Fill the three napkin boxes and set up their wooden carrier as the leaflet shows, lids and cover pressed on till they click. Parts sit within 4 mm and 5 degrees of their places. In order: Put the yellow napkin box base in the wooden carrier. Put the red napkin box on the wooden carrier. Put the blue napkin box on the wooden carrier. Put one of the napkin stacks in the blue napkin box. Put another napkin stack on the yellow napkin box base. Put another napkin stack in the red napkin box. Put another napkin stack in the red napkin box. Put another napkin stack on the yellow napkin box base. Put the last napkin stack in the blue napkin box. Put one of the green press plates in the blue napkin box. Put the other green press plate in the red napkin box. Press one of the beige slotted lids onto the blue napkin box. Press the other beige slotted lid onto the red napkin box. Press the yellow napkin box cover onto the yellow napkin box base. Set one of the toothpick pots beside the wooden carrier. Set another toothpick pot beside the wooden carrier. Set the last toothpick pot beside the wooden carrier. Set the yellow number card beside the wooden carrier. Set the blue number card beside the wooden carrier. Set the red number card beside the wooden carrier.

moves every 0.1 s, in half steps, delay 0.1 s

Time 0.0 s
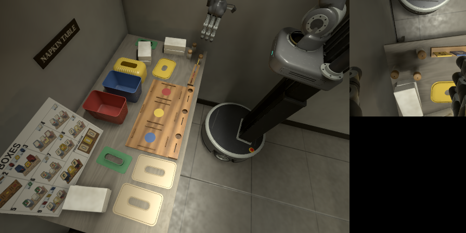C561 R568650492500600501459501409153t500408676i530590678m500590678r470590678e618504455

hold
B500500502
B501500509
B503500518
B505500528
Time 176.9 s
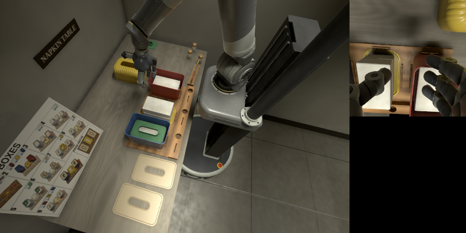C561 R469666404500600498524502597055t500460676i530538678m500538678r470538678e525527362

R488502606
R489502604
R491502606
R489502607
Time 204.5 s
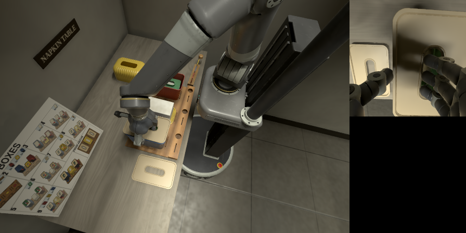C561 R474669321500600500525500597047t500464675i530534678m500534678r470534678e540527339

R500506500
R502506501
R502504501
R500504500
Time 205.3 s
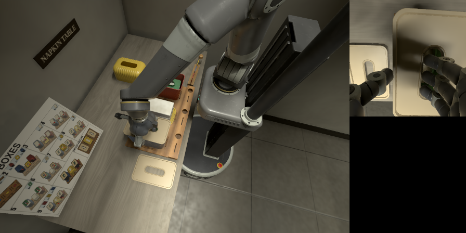C561 R474672321500600500525500597047t500464675i530534678m500534678r470534678e538529337

R500506500
R500506500
R500504500
R500504500
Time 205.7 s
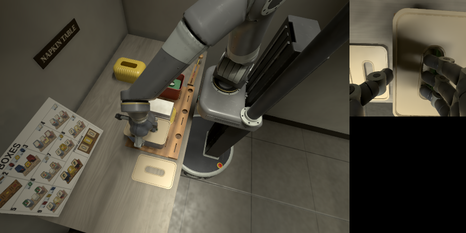C561 R474674321500600500525500597047t500464675i530535678m500534678r470534678e538529337

R500506500
R500506500
R500504500
R500504500
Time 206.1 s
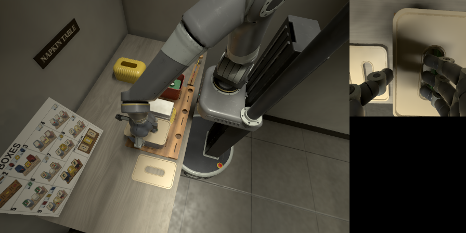C561 R474674321500600500525500597047t500464675i530534678m500534678r470534678e537530336

R500504500
R500500500
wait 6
R500502500
R500504500
Rt500508499i500494499r500494499
hold
hold
R500504500
hold
hold
R500500500
R500498500
R500498500
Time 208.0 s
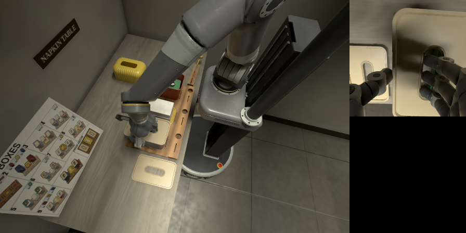C561 R474674321500600500525500597048t500463676i530534678m500534678r470534678e537530336

R500496500
hold
R500494500
hold
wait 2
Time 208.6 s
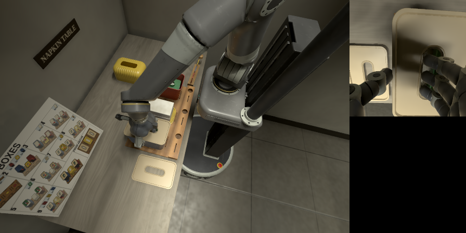C561 R474674321500600500525500597048t500463676i530534678m500534678r470534678e538529337

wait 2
R502498501
R503498500497500500500
R503500500
hold
R500502500
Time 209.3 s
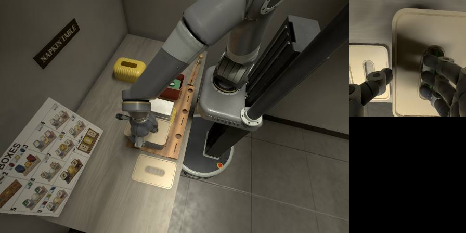C561 R475674321500600499525501597048t500463676i530534678m500534678r470534678e538529338

R500504500
hold
hold
Rt500507498i500497499m500497499r500497499
Rt500502500i500499500m500499500r500499500
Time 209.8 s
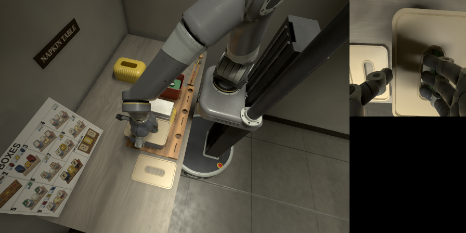C561 R475674321500600499525501597050t500462676i530535678m500535678r470534678e537529337

Rt500499500i500501500m500501500r500501500
Rt500498500i500502500m500502500r500502500
Rt500497500i500504500m500504500r500504500
Rt500497500
hold
Rt500499500
Ri500501500m500501500r500501500
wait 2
R500492500
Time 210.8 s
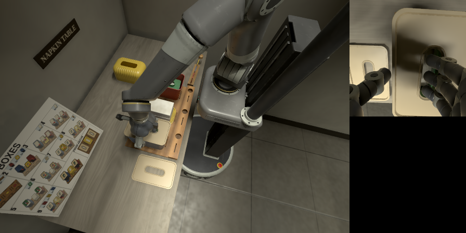C561 R475675321500600499525501597056t500459676i530538678m500538678r470538678e537529337

R500480500
R500468500
R503462497t500499500i500502500m500502500r500502500
R506464478
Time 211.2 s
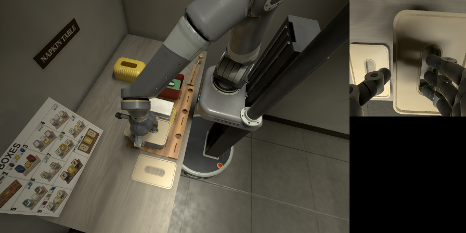C561 R475669321500600499525501597056t500459676i530539678m500538678r470538678e541527340

R507474458
R513488437
R517500422500498500500
R518504418500498500500
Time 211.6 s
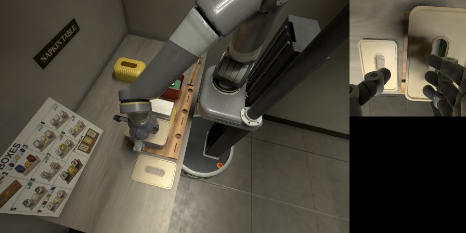C561 R477665310500600499525501597058t500458676i530540678m500540678r470540678e544527337

R517504417
R515502415
R517504417
R517508417499498502500
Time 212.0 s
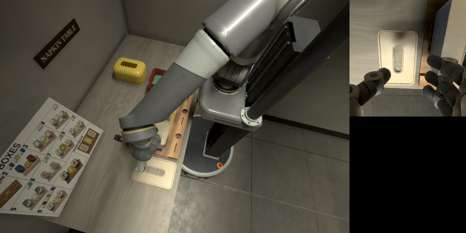C561 R480665291500600499524501597059t500458676i530540678m500540678r470540678e545531328

R514516422
R510542445498498499500
R506568471
R501582490
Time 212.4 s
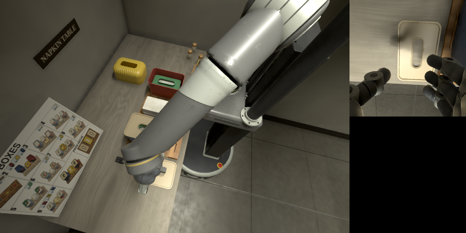C561 R484673277500600500523500597059t500458676i530540678m500540678r470540678e543538318

R498580499
R500574503
R500564503
R500552503
